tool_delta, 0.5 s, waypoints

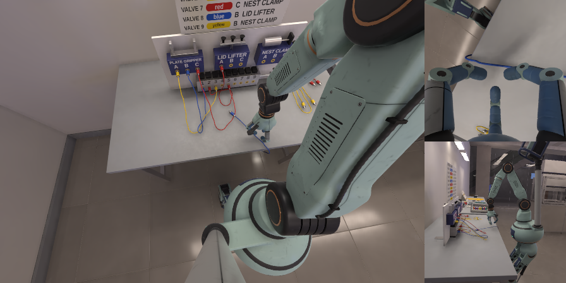R 229 614 282, 13 98 -15, -21 18 96, 30, tips 0 -23 133, 20 12 133, -20 12 132. Base. Head -9 68. Camera 661, 0 93 37, 100 0 0

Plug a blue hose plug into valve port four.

R505508537499499496501t500500500i500500499m500500500 B500500500
